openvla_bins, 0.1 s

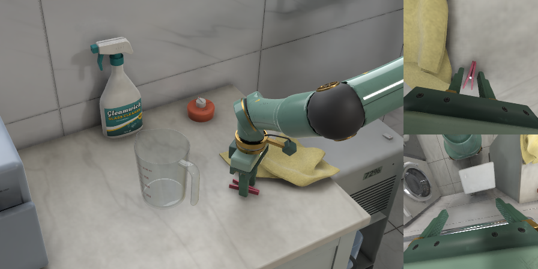R 504 -391 1433, -1 78 63, -87 30 -39, 110. L 105 118 1340, -1 78 63, -45 56 -70, 32. Camera 1750, 1 -78 -63

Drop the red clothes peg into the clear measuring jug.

128 128 128 128 128 128 255 128 128 128 128 128 128 65
